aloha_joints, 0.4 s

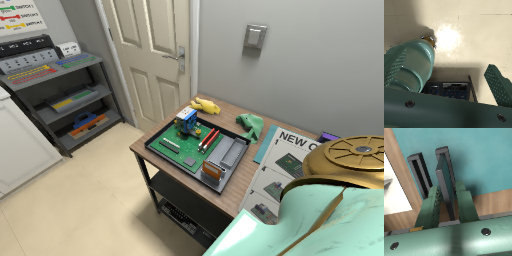R joints 61 136 -122 90 -59 45 -101, -85 -671 92, 1 1 -100, 23 -97 0, 22. L joints 53 127 -63 127 127 -80 -63, 221 519 218, 1 0 -100, 100 0 1, 110. Torso joints 344. Base. Head -41 43. Camera 126 -55 566, 55 -48 -68, -66 -75 0
[0.933, 2.213, -1.102, 2.217, 2.219, -1.399, -1.108, 1.00, 1.057, 2.371, -2.136, 1.571, -1.027, 0.792, -1.764, 0.20, 0.344, 0.000, 0.000, 0.000, -0.720, 0.749]

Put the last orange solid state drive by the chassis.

[0.932, 2.213, -1.102, 2.217, 2.218, -1.399, -1.107, 1.00, 1.051, 2.371, -2.136, 1.581, -1.029, 0.780, -1.750, 0.16, 0.344, 0.000, 0.000, 0.000, -0.719, 0.749]
